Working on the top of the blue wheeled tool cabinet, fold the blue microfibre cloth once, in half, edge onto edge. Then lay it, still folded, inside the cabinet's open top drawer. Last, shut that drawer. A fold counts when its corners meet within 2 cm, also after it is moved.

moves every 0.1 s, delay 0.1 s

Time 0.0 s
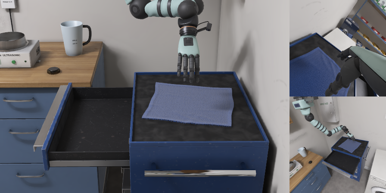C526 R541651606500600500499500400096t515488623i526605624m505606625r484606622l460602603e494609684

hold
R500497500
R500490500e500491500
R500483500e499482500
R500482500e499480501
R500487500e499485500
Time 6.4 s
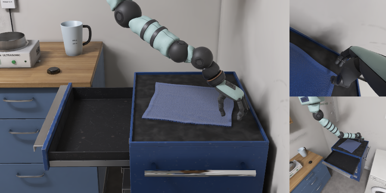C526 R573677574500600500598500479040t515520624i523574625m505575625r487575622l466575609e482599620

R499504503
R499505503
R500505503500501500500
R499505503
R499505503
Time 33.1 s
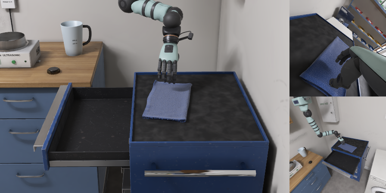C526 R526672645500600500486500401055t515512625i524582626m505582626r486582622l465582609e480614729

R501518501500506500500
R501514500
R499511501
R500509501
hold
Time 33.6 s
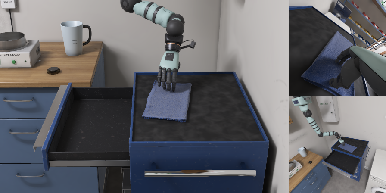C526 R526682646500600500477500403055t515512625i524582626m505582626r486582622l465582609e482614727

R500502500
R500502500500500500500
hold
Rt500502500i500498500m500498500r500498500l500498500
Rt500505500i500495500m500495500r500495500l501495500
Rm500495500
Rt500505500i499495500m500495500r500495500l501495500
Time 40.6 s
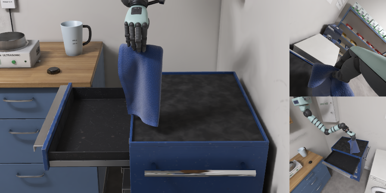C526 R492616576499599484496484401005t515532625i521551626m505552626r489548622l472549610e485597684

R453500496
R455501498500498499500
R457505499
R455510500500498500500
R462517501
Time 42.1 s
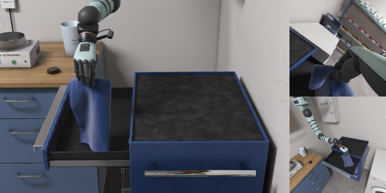C526 R451649584500599487500487401005t515532625i521551626m505552626r489548622l472549610e459607699

R500523538503500500500
R500524537502500500500
R501526537502500500500
R501527535503500500500
R500529534
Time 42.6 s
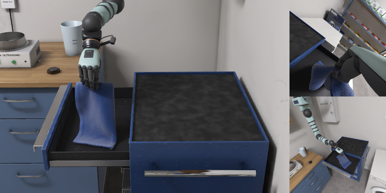C526 R451664607500600492499492400005t515532625i521551626m505551626r489548622l472549610e462613717

R500529533502500500500
R501530534503500500500
R500529533
R500530534502500500500
R500530534502500500500
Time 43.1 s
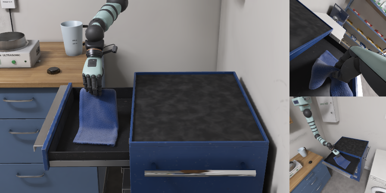C526 R451680626500600496499496400005t515532625i521551626m505551626r489548622l472549610e466615732

R500529533502500500500
R501528531502500500500
R501525528502500500500
R500521522
R500518515501500500500
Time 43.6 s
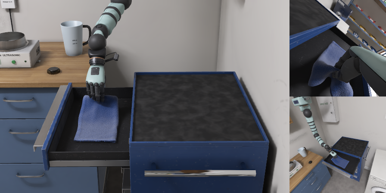C526 R451695643501600499499499400005t515532625i521551626m505551626r489548622l472549610e470615743

R500516509
R500516507
R500517505
R500517502
R500515501
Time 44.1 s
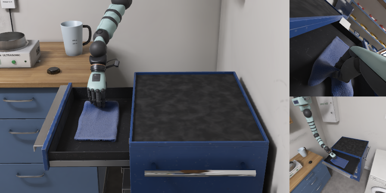C526 R451704647501600500499500400005t515532625i521551626m505551626r489548622l472549610e470615744

R500512501
R500507501
R500503501
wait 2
R500500500
hold
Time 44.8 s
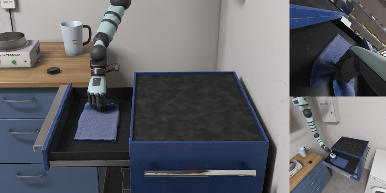C526 R451709647500600499499499400004t515532625i521551626m505551626r489547622l472549610e469615742

hold
hold
R500500500
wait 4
Rt503526490i499489495m500497497r500506501l499506501
Rt501504498i501510501m500514500r498521502l496518502
Rt500484499i502525500m500527499r497530501l494526501
Rt500478499i503528499l495525499
Rt500476499i502523498m500518499r499510498
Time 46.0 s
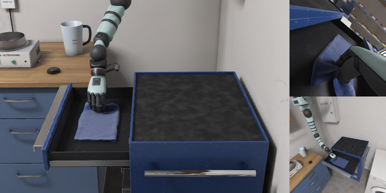C526 R451708647500600500499500400017t515531624i522561627m505565626r488566624l468565611e469615742

Rt500483499i501510499m500508500r499507498l498508499
Rt500489499i500502500
Rl500502499
Rt500504501i500498500m500499500r500499500l500500499
Rt500517500i500493499m500496499r500495500l501496500
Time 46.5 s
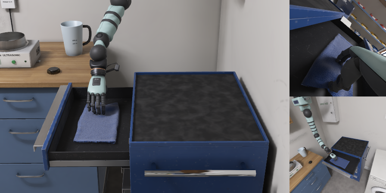C526 R451709647500600500499500400063t515504623i524582625m505582625r486582622l465582610e469615742

Rt501528498i499488499m500494499l501495500
Rt502529496i499487499m500493499r500496500l501495500
Rt501515497m500493499r501494500l501494500
R500498501t499487502i500506501m500500501r500499500l500499500
R500493502t498479503i501512501m500506501r500505500l499505500
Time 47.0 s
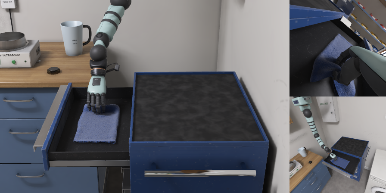C526 R451709647500600500499500400021t517535621i522568624m505574624r487575622l466575609e469615742

R500491503t499480503i501513501m500509501r499508500l498508500
R500494502
Ri500503500
Rt500499500r500501500
R500500500
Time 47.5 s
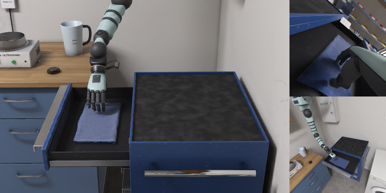C526 R451706648500600500499500400056t515512625i524582626m505582625r486581622l465582609e470615744

R499497500
R498491500
R495482500500501500500
R492471500
R487462500500501500500
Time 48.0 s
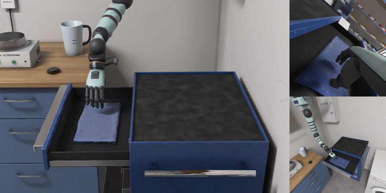C526 R449700648500600500498500400055t515512625i524582625m505582625r486582622l465582609e471615745

R481456500500502500500
R472460499501503500500
R461471499501504500500
R452483497500504500500
R448493497500504500500
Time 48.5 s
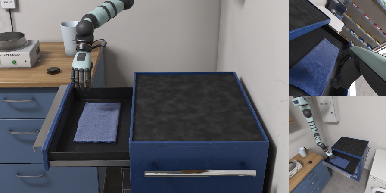C526 R434680648500600500493500400055t515512625i524582625m505582625r486582622l465582609e473615745

R447498497500504500500
R447500497500504500500
R447502497500505500500
R448505496500505501500
R457516496500504501500
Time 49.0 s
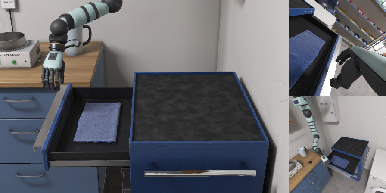C526 R405680646500600499485500401055t515512625i524582625m505582625r486582622l465582609e460615731

R470530495
R484535495
R495532495
R500524496
R502516498
